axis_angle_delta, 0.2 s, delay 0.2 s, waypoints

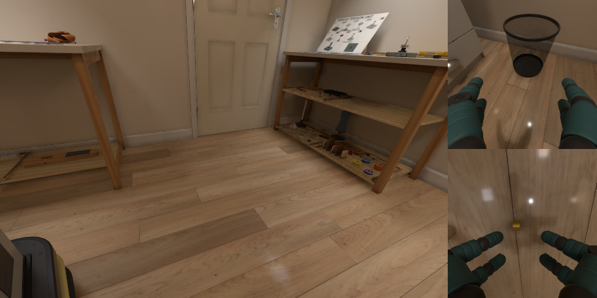R 490 -168 42, -1 0 -100, 39 92 0, 48, tips 18 -32 116, 19 32 116, -19 32 116, -19 -32 116. L 530 222 333, 82 0 -57, 0 -100 0, 112, tips 19 66 131, 19 -66 131, -19 -66 131, -19 66 131. Base. Camera -350 469 775, -60 -64 -48, -74 67 3

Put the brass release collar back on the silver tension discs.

right position: 0.0 0.0 -2.1; gripper: 4.8; thumb: 0.0 0.0 0.0; index: 0.0 0.0 0.0; middle: 0.0 0.0 0.0; ring: 0.0 0.0 0.0
left position: 0.0 0.0 0.0; rotation: 0.88 0.03 -0.47 0.1
base: 0.1 0.0 0.0
